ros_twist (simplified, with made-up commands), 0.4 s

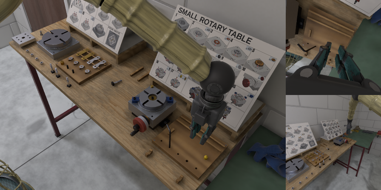R 669 -768 984, -1 1 -100, 3 -100 -1, 24. Base. Camera 181 -946 1650, 53 45 -71, 65 -76 0

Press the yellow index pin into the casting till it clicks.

twist: {linear: {x: -0.035, y: -0.089, z: -0.061}, angular: {x: 0.00, y: 0.00, z: 0.66}}
gripper: {position: 0.024}
cmd_vel: {linear: {x: 0.000, y: 0.000}, angular: {z: 0.000}}
